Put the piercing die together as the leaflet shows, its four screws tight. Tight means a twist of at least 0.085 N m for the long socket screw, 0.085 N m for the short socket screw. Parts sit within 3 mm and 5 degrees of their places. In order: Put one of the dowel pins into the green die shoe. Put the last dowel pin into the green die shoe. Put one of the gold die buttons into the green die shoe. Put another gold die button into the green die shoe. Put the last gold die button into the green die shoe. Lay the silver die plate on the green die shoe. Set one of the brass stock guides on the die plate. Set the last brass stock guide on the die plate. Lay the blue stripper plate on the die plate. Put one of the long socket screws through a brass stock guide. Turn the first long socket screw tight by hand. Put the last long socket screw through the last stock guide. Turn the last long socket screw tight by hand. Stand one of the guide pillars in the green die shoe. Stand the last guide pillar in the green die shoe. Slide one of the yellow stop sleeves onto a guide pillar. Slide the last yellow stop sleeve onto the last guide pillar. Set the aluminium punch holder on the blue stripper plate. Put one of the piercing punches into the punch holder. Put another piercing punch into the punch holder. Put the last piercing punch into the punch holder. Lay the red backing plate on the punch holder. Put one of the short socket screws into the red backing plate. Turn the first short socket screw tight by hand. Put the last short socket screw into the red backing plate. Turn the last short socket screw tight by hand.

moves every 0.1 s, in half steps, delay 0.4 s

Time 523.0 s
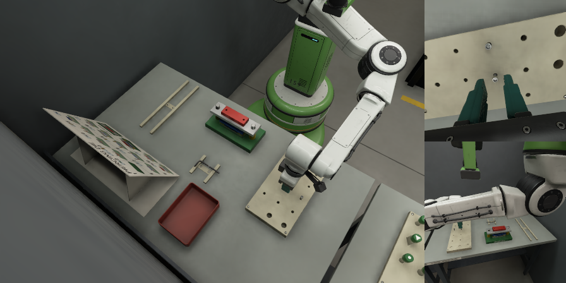C558 R547733350500600501438500421028e605650404

hold
R499498503
hold
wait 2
R500512500e499498498
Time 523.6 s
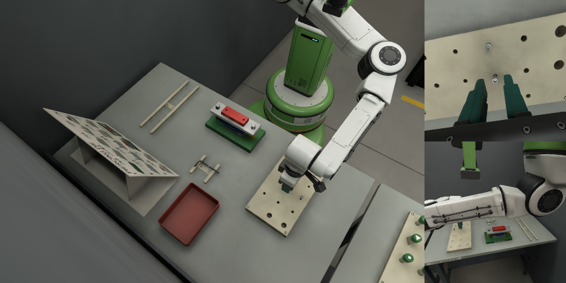C558 R547733350500600500438500421028e605650404

R498524501
R500526500
R500520500
hold
hold
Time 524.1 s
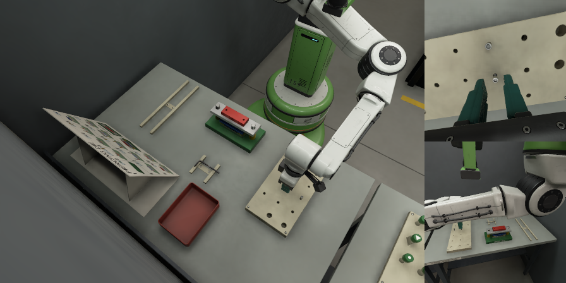C558 R547735351500600500438500421028e605650404

R500500500
R500500500500500500472
hold
hold
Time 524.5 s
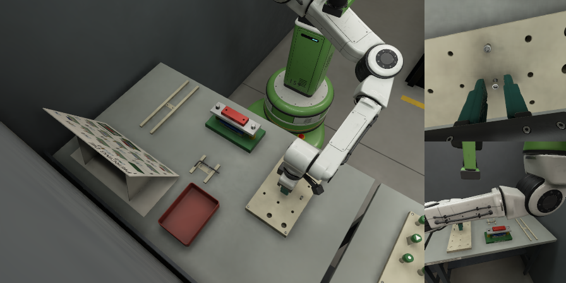C558 R547738351500600500438500421028e604652404

hold
hold
hold
hold
hold
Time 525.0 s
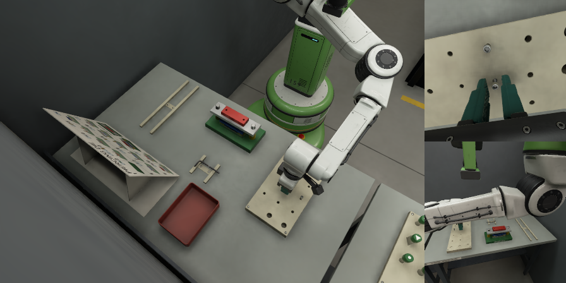C558 R547738351500600500438500421013e604652404

R500490500
R500474500
R499450503
R497426507
R492412514
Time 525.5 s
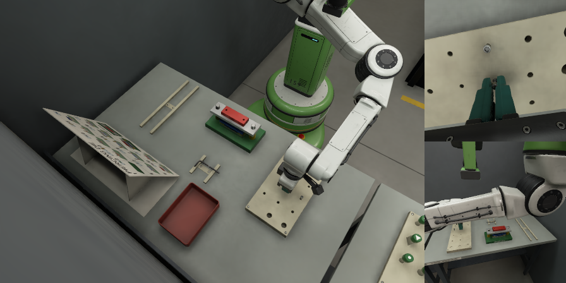C558 R547738351500600500438500421009e604652404

R486406527e520444502
R477418544500500500500e514448501
R467442562
R459470576
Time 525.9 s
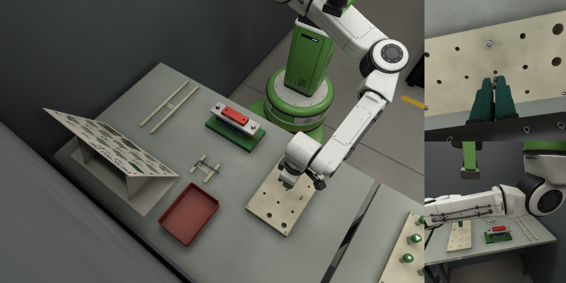C558 R547726351500600500438500421009e607645404

R454488586
R451498593e495502496
R449500594e487504489
R449500594e482508485
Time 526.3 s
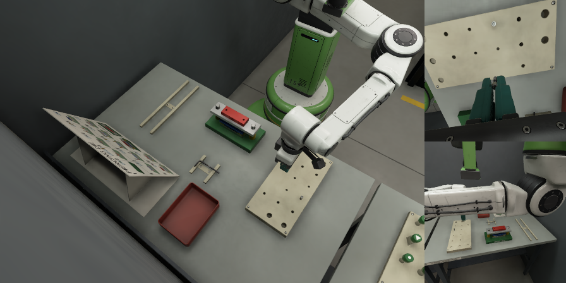C558 R541711362500600499438499421009e610637405

R449500594
R449500594
R451500593
R453502589
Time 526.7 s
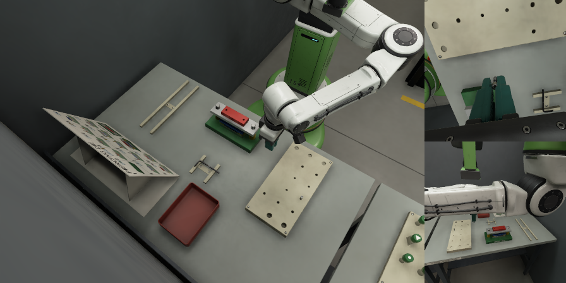C558 R532710379500600499438500421009e609637404

R457506580
R467512562
R480516537
R490514518
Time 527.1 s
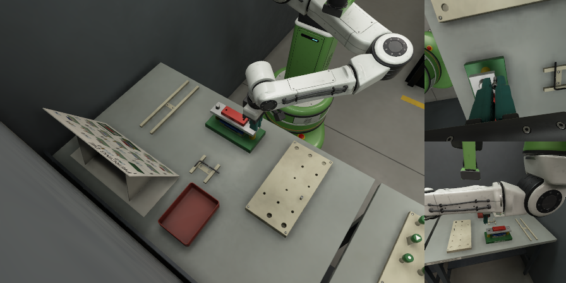C558 R521710399500600499438499421009e603641399

R497508507
hold
hold
hold
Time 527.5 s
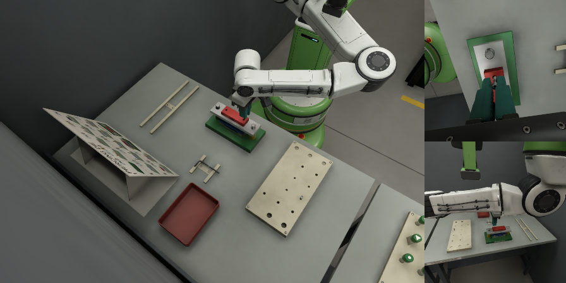C558 R514713412500600500438500421009e594647395

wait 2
R500502500
R500504500
R500506500
R500506500
R500506500
